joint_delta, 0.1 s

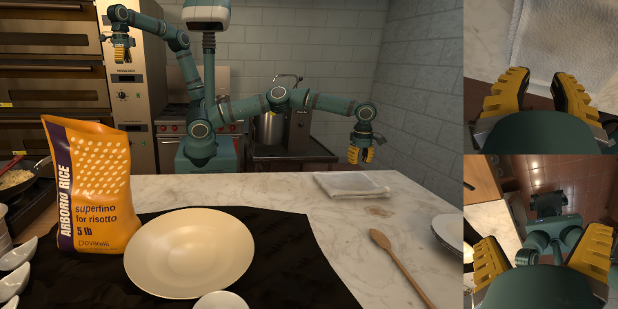R joints -44 19 6 77 -15 99 49, 390 48 448, 0 0 -100, 0 -100 0, 87. L joints 6 -69 -108 43 -47 79 -48, -590 391 104, -5 3 -100, 99 13 -5, 32. Torso joints 128. Camera 5 1302 490, -8 -93 -36, -100 8 2

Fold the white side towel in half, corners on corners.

L503501493508507473582498
